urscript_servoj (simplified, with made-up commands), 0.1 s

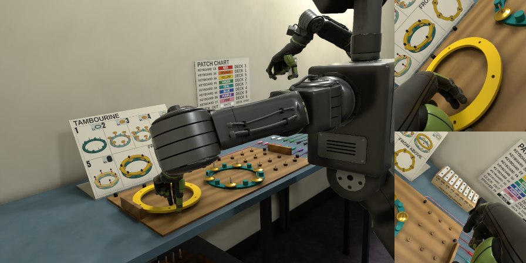R joints 124 58 -79 128 93 -98 69, 368 -199 346, 0 -1 -100, 100 0 0, 29, tips 16 16 107, 16 78 108, 7 43 74, -10 40 66, -21 39 59. L joints 88 84 -110 122 59 -35 29, 412 315 37, 3 -1 -100, -92 39 -3, 38, tips 15 -20 124, 24 -73 125, 7 -73 125, -10 -40 66, -21 -39 60. Torso joints 395. Base. Camera -251 824 439, 71 -66 -22, -69 -72 -7
right: servoj([2.1564, 1.0136, -1.3795, 2.2298, 1.6316, -1.7084, 1.2085])
right: rq_move(177)
right: set_thumb([0.016, 0.016, 0.107])
right: set_index([0.016, 0.078, 0.108])
right: set_middle([0.007, 0.043, 0.074])
right: set_ring([-0.010, 0.040, 0.066])
right: set_little([-0.021, 0.039, 0.059])
left: servoj([1.5323, 1.4741, -1.9164, 2.1339, 1.0270, -0.6175, 0.5022])
left: rq_move(155)
left: set_thumb([0.015, -0.020, 0.124])
left: set_index([0.024, -0.073, 0.125])
left: set_middle([0.007, -0.073, 0.125])
left: set_ring([-0.010, -0.040, 0.066])
left: set_little([-0.021, -0.039, 0.060])
set_torso([0.395])
set_base([0.000, 0.000, 0.0000])

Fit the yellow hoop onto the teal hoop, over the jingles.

right: rq_move(176)
right: set_little([-0.022, 0.039, 0.059])
left: servoj([1.5149, 1.4663, -1.9232, 2.1264, 0.9978, -0.5999, 0.5228])
left: set_index([0.023, -0.073, 0.125])
set_base([0.000, 0.000, 0.0003])
